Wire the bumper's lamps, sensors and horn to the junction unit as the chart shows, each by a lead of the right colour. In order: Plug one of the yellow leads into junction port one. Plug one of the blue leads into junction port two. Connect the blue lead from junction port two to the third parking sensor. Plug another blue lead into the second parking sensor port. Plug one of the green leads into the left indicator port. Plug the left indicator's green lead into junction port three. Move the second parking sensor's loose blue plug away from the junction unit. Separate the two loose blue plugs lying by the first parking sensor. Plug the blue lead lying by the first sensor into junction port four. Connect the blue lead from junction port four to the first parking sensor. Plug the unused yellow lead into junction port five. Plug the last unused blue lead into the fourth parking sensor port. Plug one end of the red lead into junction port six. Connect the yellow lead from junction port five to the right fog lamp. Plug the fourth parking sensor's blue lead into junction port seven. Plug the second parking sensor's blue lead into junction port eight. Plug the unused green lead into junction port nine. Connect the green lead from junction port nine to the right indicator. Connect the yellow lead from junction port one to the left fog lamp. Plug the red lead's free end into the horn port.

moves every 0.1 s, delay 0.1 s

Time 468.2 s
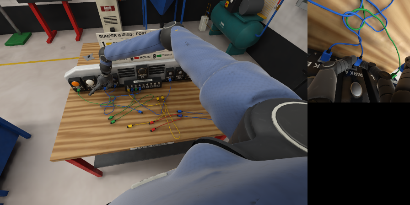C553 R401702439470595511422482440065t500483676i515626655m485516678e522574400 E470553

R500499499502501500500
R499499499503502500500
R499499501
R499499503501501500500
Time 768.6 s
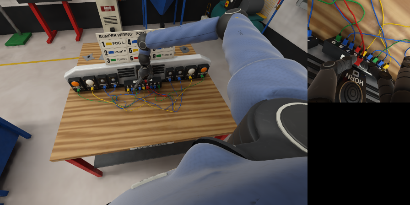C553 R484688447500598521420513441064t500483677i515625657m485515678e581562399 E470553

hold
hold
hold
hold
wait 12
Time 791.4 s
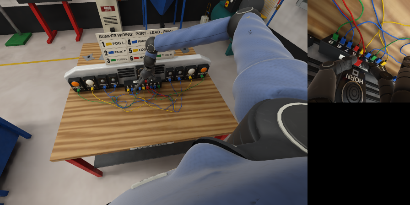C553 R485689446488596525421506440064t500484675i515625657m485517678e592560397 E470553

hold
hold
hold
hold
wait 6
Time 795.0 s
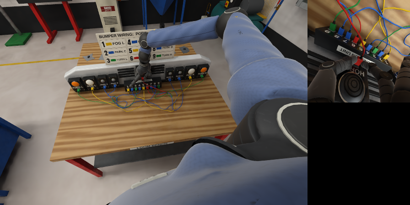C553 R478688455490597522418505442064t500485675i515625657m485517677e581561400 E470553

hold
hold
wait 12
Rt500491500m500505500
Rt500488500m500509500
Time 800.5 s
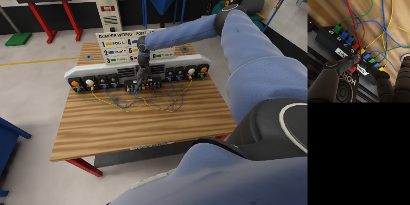C553 R481691448496597523435514425057t500488677i515625657m485511678e579559400 E470553

hold
R499497500
R497497501
R495497502
R494497502
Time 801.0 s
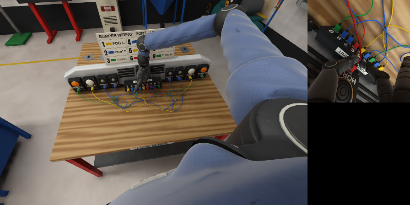C553 R480690449496597522435514425057t500488677i515625657m485511678e578559401 E470553

R494497507
R494497512501500500500
R496496511t500497501
Rt500494503m500497499
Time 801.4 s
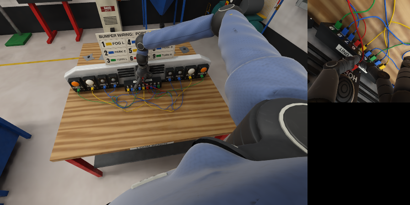C553 R478690452496597522435515425054t500492675i515625657m485512679e575559402 E470553

Rt500489505m500495498
R495498504t500485506m500493497
R495498503t500483506m500492496
R497498498t500480506m500492496
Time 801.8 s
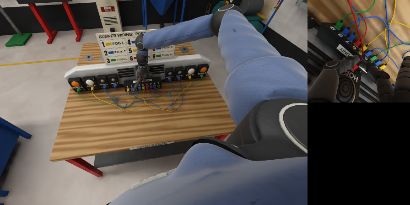C552 R478690453496597523435515425055t500490676i515625657m485511678e575559402 E470553

R499499493
R500500494
Rt500517493m500508504
Rt500518494m500512505
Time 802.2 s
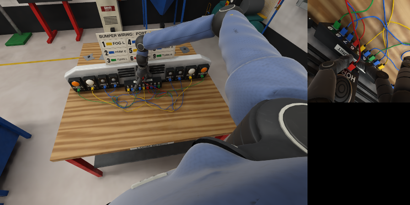C553 R478690450496597523435515425070t500472682i515625657m485505675e576559401 E470553

Rm500513505
Rt500493500m500510501
Rt500483501m500505499
Rt500483501m500501498
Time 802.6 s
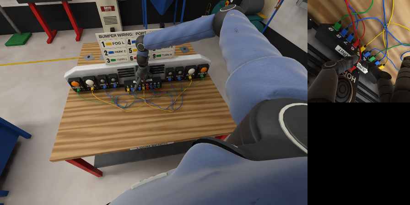C553 R479690450496597523435515425065t500484677i515625657m485519680e577559401 E470553

Rt500492501
Rt500503500
Rt500507500
Rt500507499
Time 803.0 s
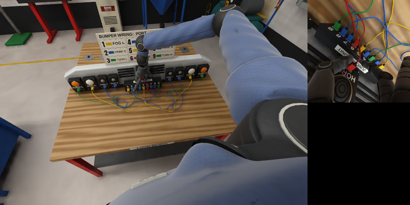C553 R479690450496597523435515425075t500474678i515625657m485519678e577559401 E470553

hold
hold
hold
R504502494500497502500
R508506488500494504500
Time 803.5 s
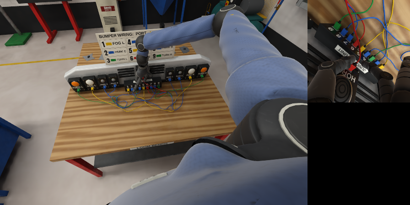C553 R479690450496597523435515425070t500480677i515625657m485519678e577559401 E470553

R510512486499494506500
R507517487499495506500e522511493
R504522488499497505500e513512495
R500523489e505513497
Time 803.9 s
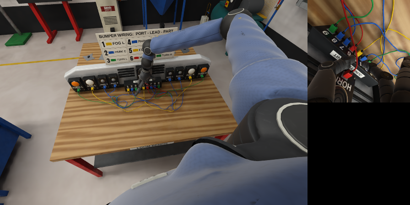C553 R481695445487597521440510420069t500480677i515625657m485519678e586562398 E470553

R497522491499501501500e494514500
R495518493499502499500
R496510496
hold
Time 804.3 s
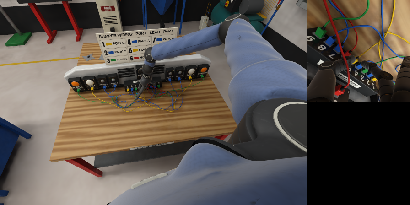C553 R481705442486597520440508421069t500480677i515625657m485519678e584566398 E470553

hold
hold
R499503497500501498500
R498507497500503496500
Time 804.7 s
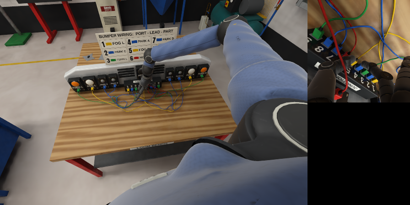C553 R481706442486597520439508421069t500480677i515625657m485519678e584567398 E470553

R497509497501504495500
R498507499501503496500
R499506499501503496500
R499504499501502496500
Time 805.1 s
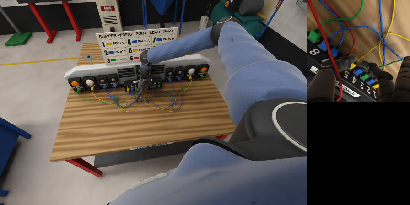C553 R480710441493598521437512423069t500480677i515625657m485519678e578569399 E470553

R499502498
R500500499500501499500
Rt500499500
hold
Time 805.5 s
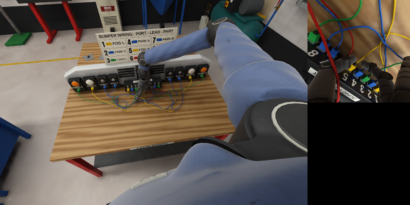C553 R480712441496598522435514425068t500481677i515625657m485518678e574570400 E470553

Rt500501500m500492500
Rt500512500
Rt500511502
Rt500511500
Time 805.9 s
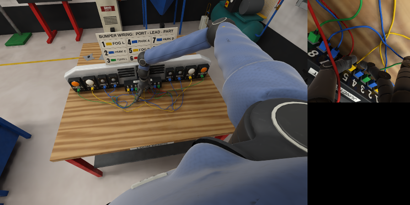C553 R480712441497598522435514425060t500486677i515625657m485513678e574570400 E470553

Rt500501500
Rt500498499
Rt500497499
hold
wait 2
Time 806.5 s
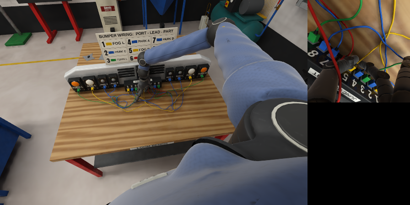C553 R480712441497598522435514425057t500488677i515625657m485511678e574570400 E470553

R499498502
R499497505
R499497508
R498497510
R498497508t500497501
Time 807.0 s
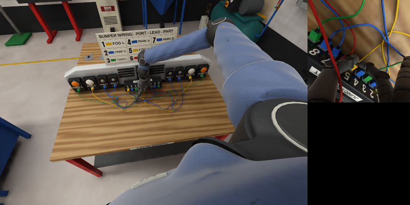C553 R480712443497598521435514425056t500490676i515625657m485511678e573570400 E470553

Rt500492503m500496499
Rt500487505m500494498
Rt500483506m500491497
R498498504t500479506m500490496
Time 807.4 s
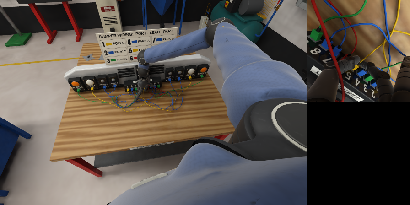C553 R480712445497598521435514425054t500492675i515625657m485513679e573571401 E470553

R499498499t500476507m500489496
R500498494
R502499496
Rt500509496m500510503
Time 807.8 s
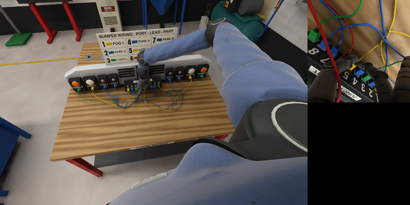C553 R480711443497598522435514425060t500482679i515625657m485504676e573571401 E470553

Rt500517492m500517505
R502499500t500522489m500518505
Rt500515493m500507502
Rt500506498m500496499
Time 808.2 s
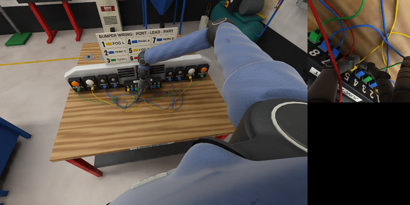C553 R481712442497598522435514425054t500494673i515625657m485517680e574570400 E470553

Rt500495503m500493498
Rm500501498
Rt500481504
hold
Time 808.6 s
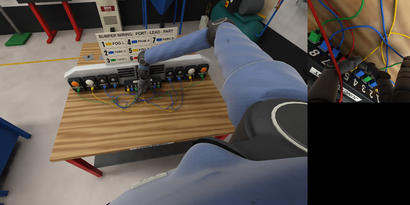C553 R480711442497598522435514425051t500496673i515625657m485514679e574570400 E470553

Rt500486503
Rt500493501
Rt500490502
Rt500487502
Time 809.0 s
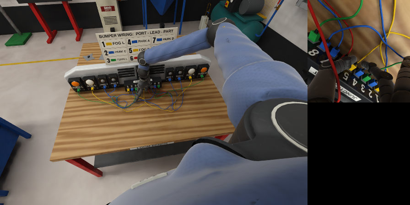C553 R480711442497598522435514425066t500482675i515625657m485517678e574570400 E470553

Rt500484503
Rt500483504
Rt500482505
Rt500483505
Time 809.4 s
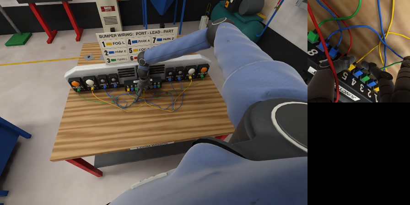C553 R480711442497598521435514425070t500478676i515625657m485517678e574571400 E470553

Rt500484505
Rt500487505
Rt500489504
R504493503t500490503
R506486502t500491501e507491500
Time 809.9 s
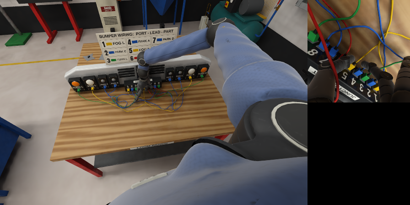C553 R480711442497598522435514425071t500477678i515625657m485518678e574571401 E470553

R516483502t500492499
R526485502t500494498
R532492501t500496498
R528496501t500504499
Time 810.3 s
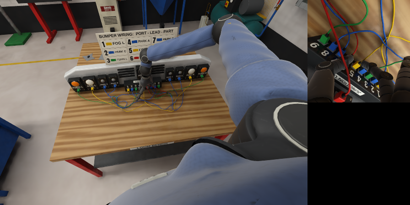C553 R486706442497598522435514425077t500472677i515625657m485518678e581566399 E470553

R524499501t500505500
R522501502t500505501
R514501501
hold
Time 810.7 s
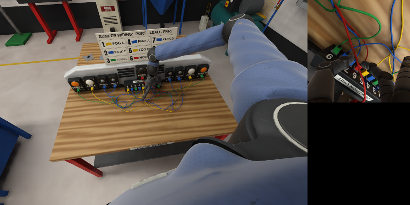C553 R496706443497598522435514425073t500476676i515625657m485518678e589566397 E470553

hold
R500498498
Re497499501
hold
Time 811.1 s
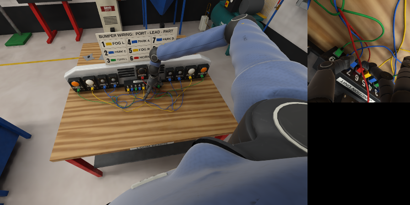C553 R498706443497598522435514425071t500478677i515625657m485518678e591566396 E470553

Rt500504500m500498500
hold
hold
hold
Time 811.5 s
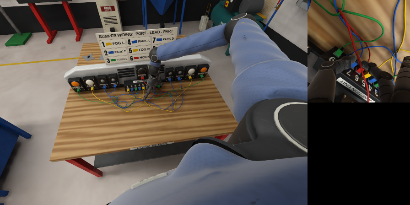C553 R498706443497598521435514425067t500481677i515625657m485517678e590565397 E470553

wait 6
R498505499
R496511499501501500500
R497512499
R498509499
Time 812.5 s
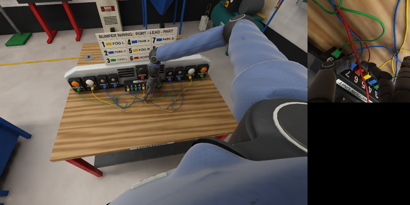C553 R497709444497598522435515426066t500482677i515625657m485516678e589567397 E470553

R499505499
R500501499
hold
hold
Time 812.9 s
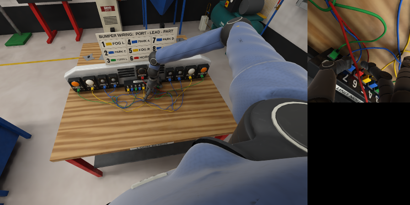C553 R497712444497597522434515426066t500482676i515625657m485516678e588568397 E470553

Rt500504500m500495500
Rt500508500
Rm500495500
Rt500503500
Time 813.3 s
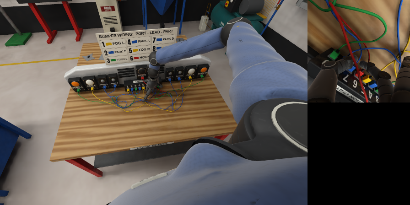C553 R497712444497597522434515426059t500487677i515625657m485512678e588568397 E470553

hold
hold
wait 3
R499498501
R498498503
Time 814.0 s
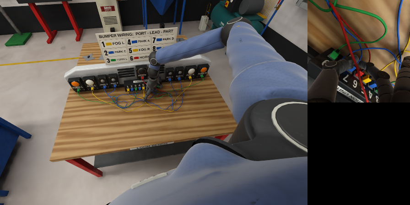C553 R497712444497597522435515426057t500488677i515625657m485511678e588568397 E470553

R498497503
R497497502
R497497505
R497498508t500499500
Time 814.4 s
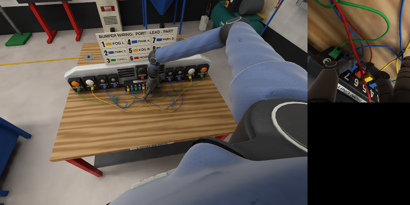C553 R496712446497597522435515426057t500489676i515625657m485511678e587569397 E470553

R497498507
Rt500494502m500498500
Rt500490503m500496499
Rt500487505m500494499
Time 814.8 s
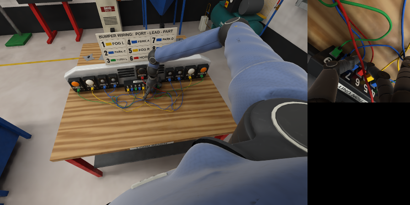C553 R496712447497598522435515426054t500491675i515625657m485512679e586569398 E470553

R498498503t500484505m500493498
R499498498t500482506m500493498
R501498493
R502499494
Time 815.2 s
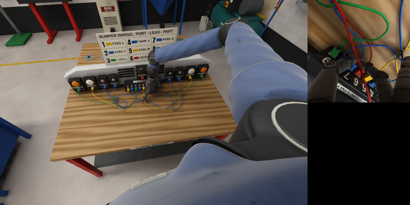C553 R496712446497597522434515426058t500485678i515625657m485507678e586569398 E470553

R502499496t500508497m500505501
Rt500516494
R502499499t500522490m500505501
Rt500512495
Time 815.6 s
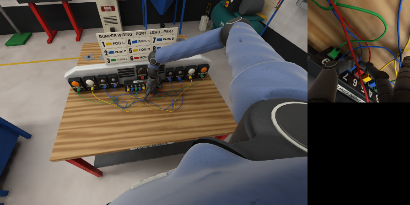C553 R496712444497597522434515426055t500490676i515625657m485510678e588569397 E470553

Rt500505498
Rt500497501
Rt500489502m500505500
Rt500485503
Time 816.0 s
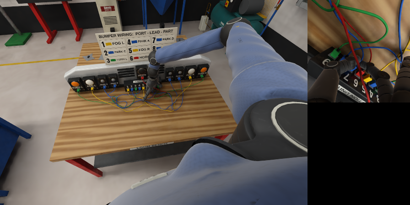C553 R496712444497597522434515426053t500492675i515625657m485511678e588569397 E470553

Rt500490502
Rt500496500
Rt500499500
hold
Rt500499501
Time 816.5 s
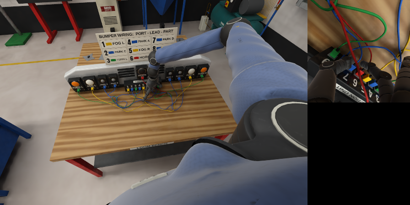C553 R496712444497597522434515426065t500483676i515625657m485515678e588569397 E470553

Rt500498501
Rt500498502
Rt500497502
hold
Rt500496501
hold
R500495498t500496500e499496501
R501487497
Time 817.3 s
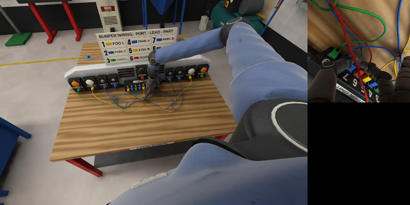C553 R496712444497597522434515426065t500482677i515625657m485515678e588569397 E470553

R500481495t500497499
R499479492t500500498
R499483493t500503499
Rt500503500
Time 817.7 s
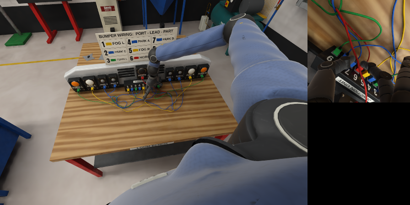C553 R496705442497597522434515426069t500479676i515625657m485516678e590565397 E470553

hold
hold
hold
R500498498t500486500m500511500
